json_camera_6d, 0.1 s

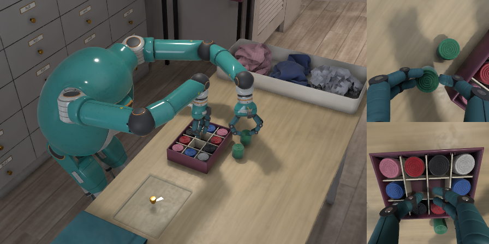R 68 40 1844, 3 79 61, 49 -55 68, 19, tips 0 -18 145, 12 18 147, -12 18 147. L 256 52 1872, 9 91 39, -99 10 -1, 32, tips 0 28 130, 12 -16 129, -12 -28 131. Base. Camera 1262, -2 -79 -62
{"right": {"position": [0.068, 0.040, 1.844], "rotation": [-0.872, -0.280, 0.403, 0.489, -0.548, 0.679], "gripper": 0.019, "thumb": [0.000, -0.018, 0.145], "index": [0.012, 0.018, 0.147], "middle": [-0.012, 0.018, 0.147]}, "left": {"position": [0.256, 0.052, 1.872], "rotation": [0.049, 0.391, -0.919, -0.995, 0.100, -0.010], "gripper": 0.032, "thumb": [0.000, 0.028, 0.130], "index": [0.012, -0.016, 0.129], "middle": [-0.012, -0.028, 0.131]}, "base": [0.000, 0.000, 0.000]}

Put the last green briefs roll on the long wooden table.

{"right": {"position": [0.068, 0.040, 1.844], "rotation": [-0.872, -0.280, 0.402, 0.489, -0.548, 0.679], "gripper": 0.019, "thumb": [0.000, -0.019, 0.145], "index": [0.012, 0.018, 0.147], "middle": [-0.012, 0.018, 0.147]}, "left": {"position": [0.257, 0.065, 1.882], "rotation": [0.050, 0.390, -0.920, -0.995, 0.103, -0.010], "gripper": 0.029, "thumb": [0.000, 0.026, 0.129], "index": [0.012, -0.017, 0.130], "middle": [-0.012, -0.023, 0.129]}, "base": [0.000, 0.000, 0.000]}
